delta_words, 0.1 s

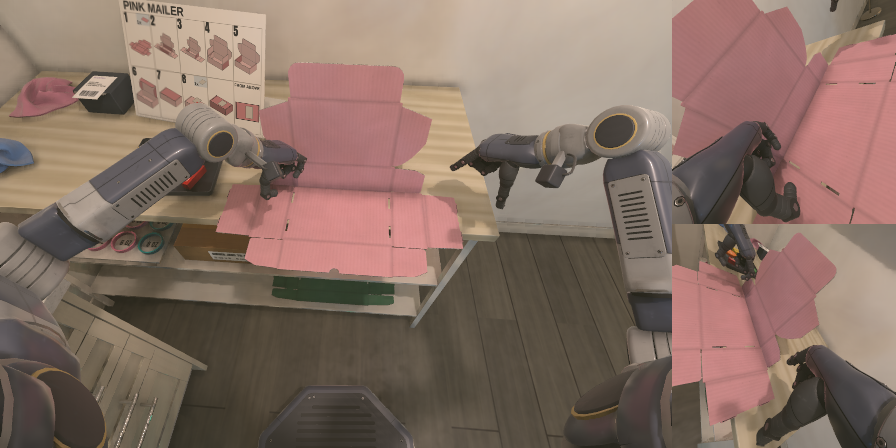R 283 460 414, -6 100 7, -66 -9 75, 71, tips 18 -11 124, 15 105 124, 6 44 75, -10 40 67, -21 39 62. L -110 507 449, -1 100 0, -63 -1 -78, 33, tips 15 -14 109, 15 -80 110, 6 -44 74, -10 -40 66, -21 -39 60. Base. Head 0 55. Camera 595, 0 82 57, 100 0 0

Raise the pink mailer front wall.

R left 28 down 7 near 10 tipnear 1 cw 2 close 17t497513501i500489502m500500500r500500500l501500498 L right 7 down 6 away 1 cw 5 open 1t500500501i500499500m500501500r500499500l500500500 B500500500
